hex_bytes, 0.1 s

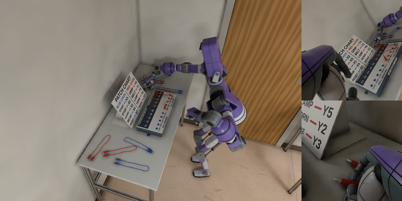R -24 1465 1645, 9 88 -47, -98 0 -20, 0, tips 18 35 106, 19 56 108, 6 44 63, -10 42 56. L 247 1047 895, -16 96 22, 56 27 -79, 11, tips 17 -28 107, 17 -66 108, 7 -44 74, -10 -40 66. Base. Camera 1466, 0 70 71, 100 1 0

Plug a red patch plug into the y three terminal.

8487F9788800800800FFF800800800800800800800800800800800800800800800800800800E24800800800800800800800800800800800800800800800
